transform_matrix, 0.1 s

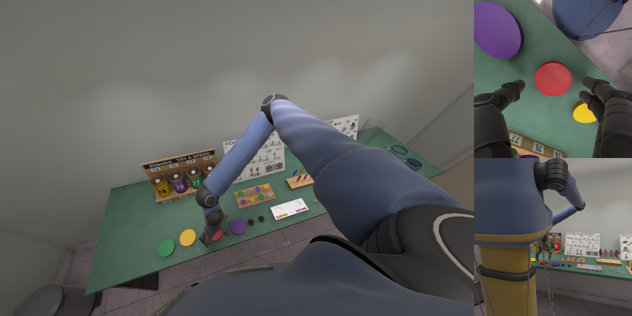R 425 7 55, 11 8 -99, -58 81 0, 105, tips 0 -64 177, 15 63 178, -15 63 178. Base. Camera 132 -27 941, 63 -20 -75, -30 -95 0
matrix: -0.805 -0.583 0.112 0.425 -0.578 0.813 0.079 0.007 -0.138 -0.001 -0.990 0.055; gripper: 0.105; thumb: 0.000 -0.064 0.177; index: 0.015 0.063 0.178; middle: -0.015 0.063 0.178
base: 0.000 0.000 0.000

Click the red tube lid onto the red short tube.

matrix: -0.805 -0.583 0.113 0.426 -0.577 0.813 0.079 0.007 -0.138 -0.002 -0.990 0.053; thumb: 0.000 -0.063 0.177; index: 0.015 0.062 0.178; middle: -0.015 0.062 0.178
